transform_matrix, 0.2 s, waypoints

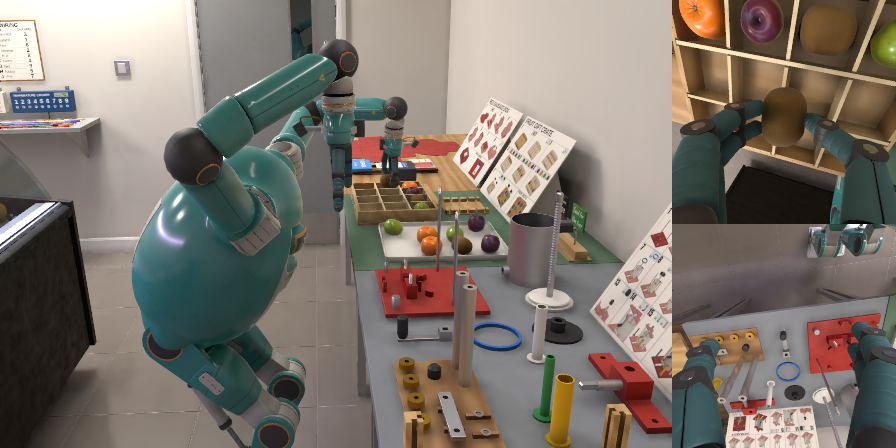R 288 -350 307, 0 0 -100, 0 100 0, 126, tips 0 -75 146, 12 74 147, -12 74 147. L 406 482 107, -5 20 -98, 20 -96 -21, 38, tips 0 28 145, 12 -26 147, -12 -28 147. Base. Camera 346 -1449 629, -6 94 -33, 100 5 -2
right matrix: -1.000 0.000 0.001 0.288 0.000 1.000 0.001 -0.350 -0.001 0.001 -1.000 0.307; gripper: 0.126; thumb: 0.000 -0.075 0.146; index: 0.012 0.074 0.147; middle: -0.012 0.074 0.147
left matrix: 0.979 0.197 -0.054 0.406 0.204 -0.959 0.199 0.482 -0.013 -0.206 -0.979 0.107; gripper: 0.038; thumb: 0.000 0.028 0.145; index: 0.012 -0.026 0.147; middle: -0.012 -0.028 0.147
base: 0.000 0.000 0.000

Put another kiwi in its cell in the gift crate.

right matrix: -1.000 0.000 0.001 0.288 0.000 1.000 0.000 -0.350 -0.001 0.000 -1.000 0.307
left matrix: 0.897 0.431 -0.100 0.404 0.443 -0.877 0.187 0.530 -0.007 -0.212 -0.977 0.106; gripper: 0.023; thumb: 0.000 0.018 0.143; index: 0.012 -0.018 0.145; middle: -0.012 -0.019 0.145
